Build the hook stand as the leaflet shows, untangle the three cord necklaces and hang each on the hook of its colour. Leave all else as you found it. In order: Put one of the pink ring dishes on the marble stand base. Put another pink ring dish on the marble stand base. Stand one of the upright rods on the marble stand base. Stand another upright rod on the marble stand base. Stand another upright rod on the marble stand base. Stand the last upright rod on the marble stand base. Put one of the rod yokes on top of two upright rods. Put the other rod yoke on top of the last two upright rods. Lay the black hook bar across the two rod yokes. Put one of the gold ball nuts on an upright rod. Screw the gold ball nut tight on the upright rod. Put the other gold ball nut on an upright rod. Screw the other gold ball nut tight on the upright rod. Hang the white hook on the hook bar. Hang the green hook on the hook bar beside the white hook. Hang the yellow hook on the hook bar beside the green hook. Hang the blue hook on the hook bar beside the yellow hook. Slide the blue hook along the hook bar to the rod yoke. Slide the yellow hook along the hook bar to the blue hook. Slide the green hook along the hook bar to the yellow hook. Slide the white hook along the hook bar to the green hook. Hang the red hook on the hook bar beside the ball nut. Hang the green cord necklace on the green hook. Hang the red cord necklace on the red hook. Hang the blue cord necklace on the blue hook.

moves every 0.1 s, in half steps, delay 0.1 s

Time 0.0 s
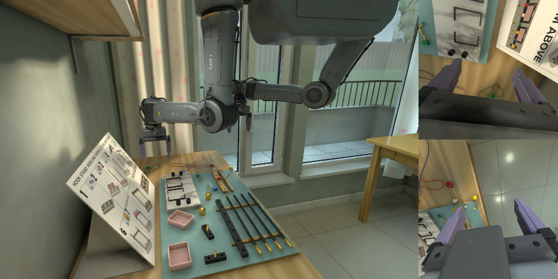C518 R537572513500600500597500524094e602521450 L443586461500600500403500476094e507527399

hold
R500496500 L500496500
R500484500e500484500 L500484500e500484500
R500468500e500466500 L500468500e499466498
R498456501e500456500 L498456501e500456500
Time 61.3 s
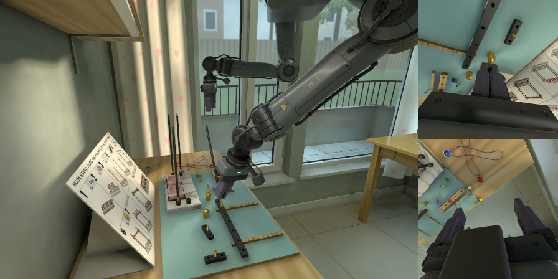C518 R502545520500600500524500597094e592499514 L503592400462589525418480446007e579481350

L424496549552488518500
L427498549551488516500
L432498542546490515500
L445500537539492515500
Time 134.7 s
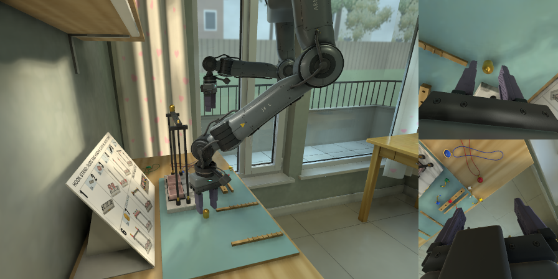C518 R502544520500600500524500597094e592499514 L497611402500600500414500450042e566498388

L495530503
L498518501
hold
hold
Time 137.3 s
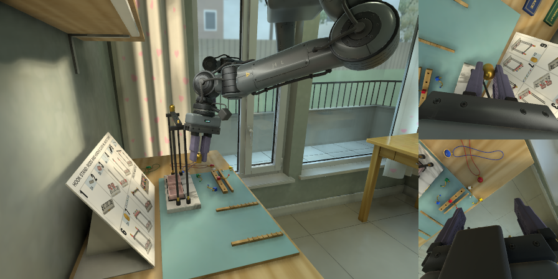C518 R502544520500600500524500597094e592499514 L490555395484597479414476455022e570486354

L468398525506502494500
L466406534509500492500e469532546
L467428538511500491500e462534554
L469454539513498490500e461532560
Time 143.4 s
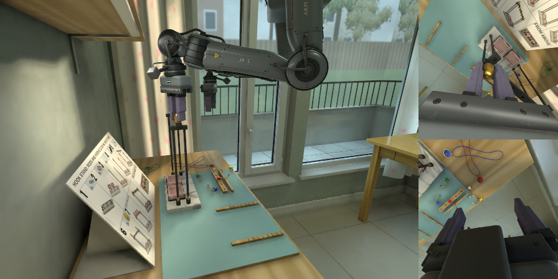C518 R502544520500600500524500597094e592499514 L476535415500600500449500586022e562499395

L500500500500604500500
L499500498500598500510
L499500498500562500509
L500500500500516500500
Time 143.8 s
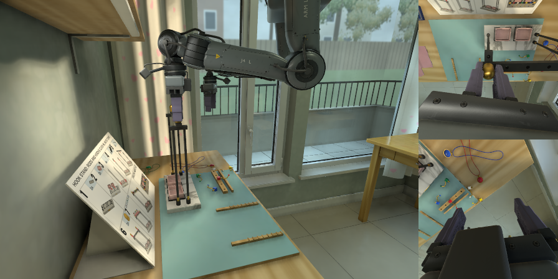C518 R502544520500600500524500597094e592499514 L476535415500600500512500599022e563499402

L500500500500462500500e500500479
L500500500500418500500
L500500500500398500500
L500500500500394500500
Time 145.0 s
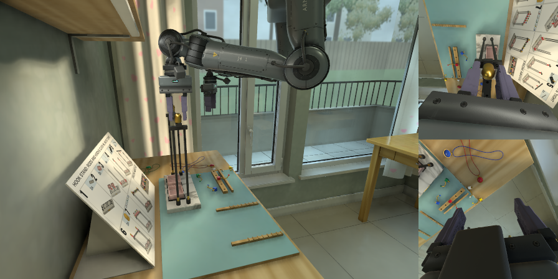C518 R502545520500600500524500597094e592499514 L476535414500600500408500461031e558499383

L500500500500438500500
L500500500500478500500
L500500500500496500500
hold
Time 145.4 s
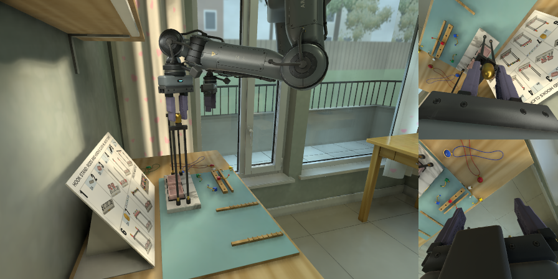C518 R502544520500600500524500597094e592499514 L476535414500600500422500437022e556498381

hold
hold
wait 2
L500500500500544500500
L500500500500588500500
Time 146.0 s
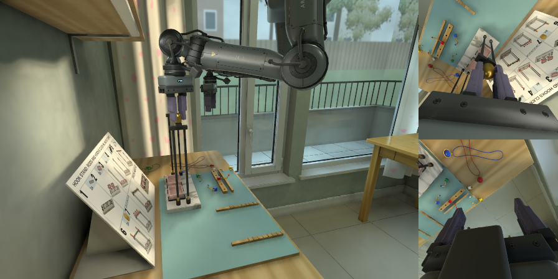C518 R502544520500600500524500597094e592499514 L476535414500600500420500440022e557498382

L500500500500602500500
L500500500500604500500e512502525
L500500500500604500500
L500500500500604500500
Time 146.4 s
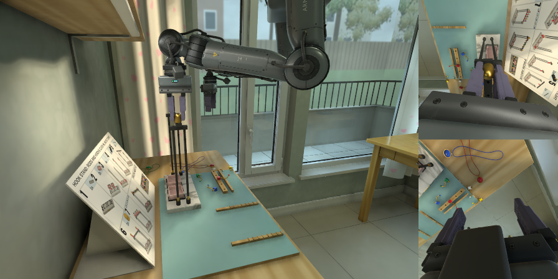C518 R502544520500600500524500597094e592499514 L476535414500600500401500514022e560499388

L500500500500604500500
L500500500500604500500
L500500500500604500500
L500500500500606500500
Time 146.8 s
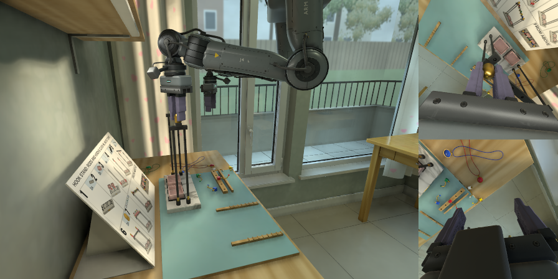C518 R502544520500600500524500597094e592499514 L476535415500600500448500586022e562499396

L500500500500604500500e503500526
L500500500500596500510
L502500499500562500509
L500500500500518500500
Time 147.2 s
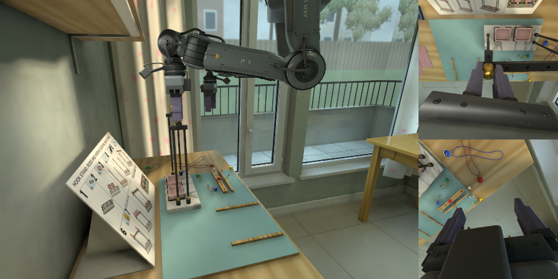C518 R502544520500600500524500597094e592499514 L476535415500600500512500599022e563499401

L499500498500462500500
L499500498500416500500
L500500500500398500500
L500500500500396500500
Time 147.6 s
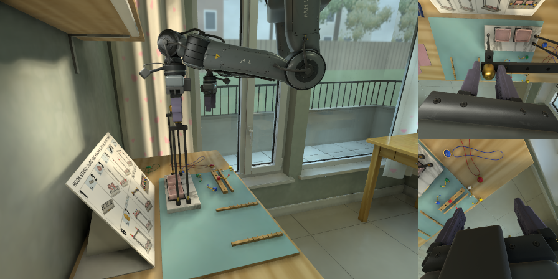C518 R502544520500600500524500597094e592499514 L476535414500600500472500596031e562499397

L501500502500396500500
L500500500500396500500
L500500500500396500500
L500500500500396500500e488498463
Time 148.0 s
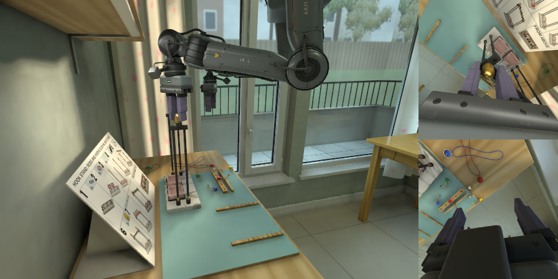C518 R502544520500600500524500597094e592499514 L476535414500600500412500548031e561499390

L500500500500396500500
L500500500500396500500
L501500502502396499500
L500500500502402499482
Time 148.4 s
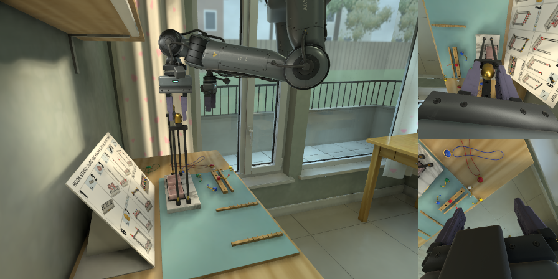C518 R502544520500600500524500597094e592499514 L476535415500600500404500471031e558499383

L499500498500438500500
L500500500500484500500
L500500500500540500500
L500500500500584500500
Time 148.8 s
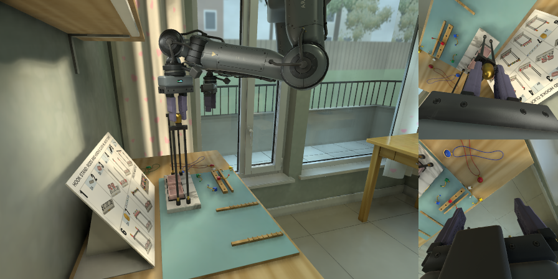C518 R502545520500600500524500597094e592499514 L476535414500600500414500449022e558498382

L500500500500600500500e510502522
L500500500500604500500
L500500500500604500500
L501500502500604500500
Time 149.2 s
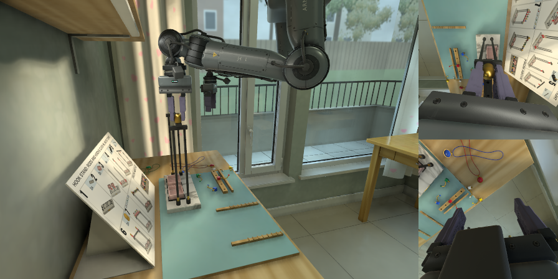C518 R502544520500600500524500597094e592499514 L476535414500600500403500523022e560499388

L500500500500604500500
L500500500500604500500
L500500500500604500500
L500500500500604500500
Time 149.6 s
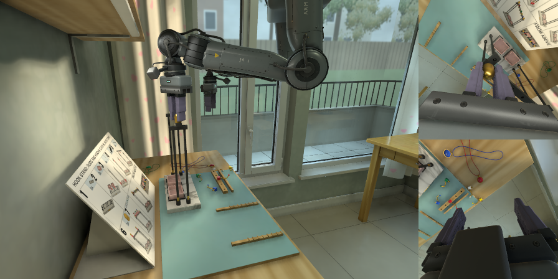C518 R502544520500600500524500597094e592499514 L476535414500600500449500586022e562499396

L500500500500604500500
L502500499500598500510e503498521
L502500499500562500509
L500500500500516500500
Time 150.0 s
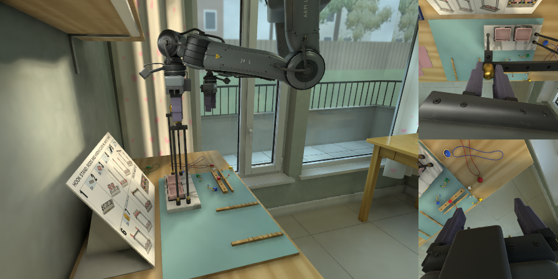C518 R502544520500600500524500597094e592499514 L476535415500600500512500599022e563499401

L500500500500460500500
L499500498500416500500
L500500500500398500500
L500500500500396500500
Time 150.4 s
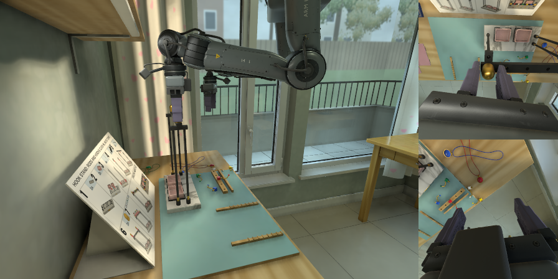C518 R502544520500600500524500597094e592499514 L476535414500600500472500596031e563499396

L500500500500396500500
L500500500500396500500
L500500500500396500500
L500500500500396500500
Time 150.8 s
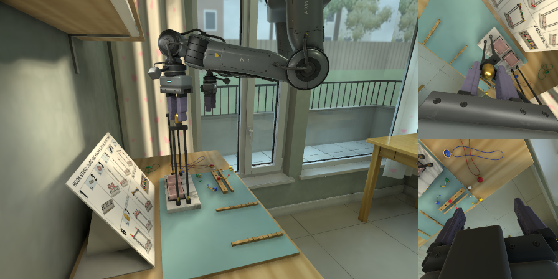C518 R502544520500600500524500597094e592499514 L476535414500600500412500547031e561499390

L500500500500396500500
L500500500500396500500e483498466
L500500500502396499500
L500500500502402499482
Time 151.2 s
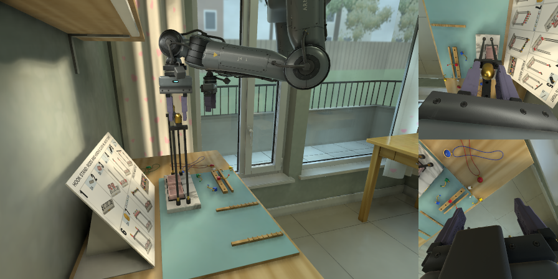C518 R502545520500600500524500597094e592499514 L476535414500600500405499470031e558499383

L500500500500440500500
L500500500500478500500
L500500500500494500500
hold
